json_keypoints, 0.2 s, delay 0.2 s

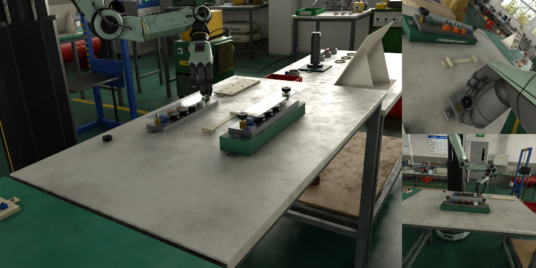R 370 397 60, 0 0 -100, 59 -81 0, 40, tips 19 27 149, 31 86 150, 8 85 150, -13 48 79. Base. Camera 1269 -639 435, -63 69 -37, 76 65 -6
{"arm": {"points": [369.9, 396.9, 180.2, 351.9, 421.0, 60.2, 387.4, 372.7, 60.2], "thumb": [19.4, 26.7, 148.5], "index": [30.9, 86.3, 150.0], "middle": [8.3, 85.3, 149.7], "ring": [-13.3, 48.2, 79.4]}, "base": [0.0, 0.0, 0.000]}

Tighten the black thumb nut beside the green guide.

{"arm": {"points": [369.1, 396.8, 179.8, 342.9, 410.8, 59.8, 395.9, 383.3, 59.9], "thumb": [19.3, 26.9, 148.6], "index": [30.8, 86.5, 149.9], "middle": [8.2, 85.2, 149.6], "ring": [-13.3, 48.2, 79.6]}, "base": [0.1, 0.0, 0.000]}
